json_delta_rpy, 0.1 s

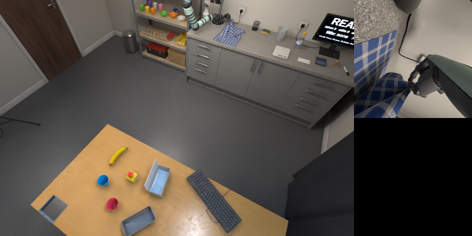R 385 570 171, 99 3 -15, -3 100 0, 0, tips 14 41 123, 21 54 124, 5 45 63, -12 43 55, -28 40 51. Base. Camera 1042 -2018 1442, -30 51 -80, 87 50 0

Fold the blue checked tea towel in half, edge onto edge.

{"arm": {"position": {"x": -11.3, "y": 7.2, "z": -11.2}, "rotation": {"roll": -0.1, "pitch": 2.8, "yaw": -0.8}}}
